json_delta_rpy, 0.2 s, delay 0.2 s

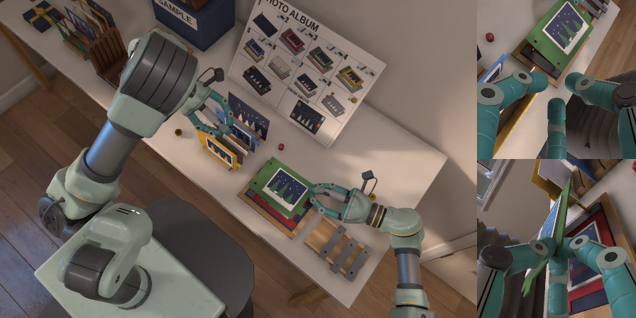R 476 -114 900, -23 96 -17, 18 -13 -97, 0, tips 0 -8 145, 5 4 145, -4 4 145. L 408 138 1035, 17 -72 -67, -38 -67 63, 19, tips 0 18 147, 15 -9 147, -15 -9 147. Base. Camera 84 -161 1802, 33 26 -91, 65 -76 2

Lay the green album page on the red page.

{"right": {"position": {"x": -0.5, "y": 0.0, "z": -3.5}, "rotation": {"roll": -0.2, "pitch": 1.5, "yaw": -0.3}, "grip": 0.29}}
